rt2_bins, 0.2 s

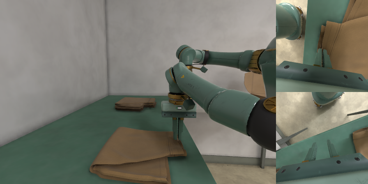R 457 -238 137, -2 -1 -100, 15 99 -1, 34. L 525 18 39, 0 -3 -100, 100 1 0, 4. Base. Camera 593 547 259, 13 -98 -12, -99 -13 -1

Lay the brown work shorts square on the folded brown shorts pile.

0 133 135 125 128 130 112 176 129 130 136 128 130 128 236 128 128 128
